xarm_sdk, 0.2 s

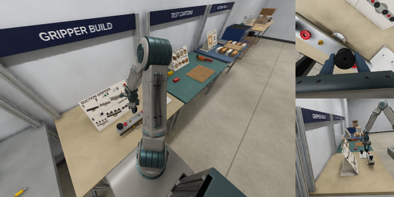R 414 -151 176, 0 0 -100, 64 -76 0, 46. Base. Camera -17 96 826, 51 -46 -73, -67 -74 0
arm.set_servo_cartesian([414.0, -150.8, 176.2, 179.8, -0.1, 40.1])
arm.set_gripper_position(359)
base.move(0.0, 0.0, 0.0)

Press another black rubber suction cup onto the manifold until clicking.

arm.set_servo_cartesian([394.1, -102.2, 175.1, 180.0, -0.2, 40.2])
arm.set_gripper_position(282)
